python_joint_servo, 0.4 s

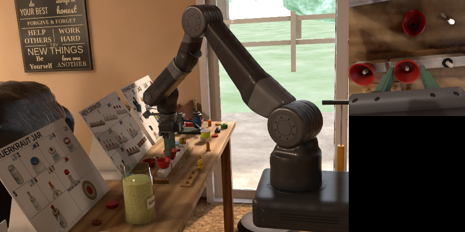R joints 25 54 75 0 51 -28, 545 -303 878, 0 0 -100, 5 -100 0, 54. Torso joints 492. Base. Camera -12 1274 1409, 31 -92 -23, -95 -30 -7
arm.servo_j([0.443, 0.940, 1.308, -0.005, 0.895, -0.491])
arm.gripper.move(0.054)
torso.move(0.492)
base.move(0.000, 0.000, 0.000)

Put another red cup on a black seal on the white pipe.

arm.servo_j([0.444, 0.947, 1.308, -0.001, 0.887, -0.494])
arm.gripper.move(0.049)
